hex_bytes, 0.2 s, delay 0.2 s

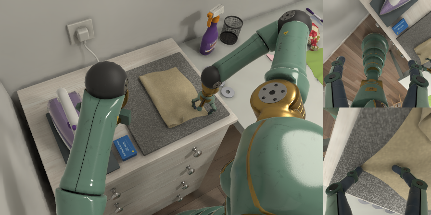R 191 818 564, 1 100 0, -91 1 41, 40, tips 0 -26 96, 0 25 96. L -64 534 296, 0 100 0, 27 0 96, 83, tips 0 50 96, 0 -49 97. Camera 1642, 5 82 57, 100 -6 0

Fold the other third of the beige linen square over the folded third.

8097F881F800800800849800800800800800800800800800800800800000800800800800800800
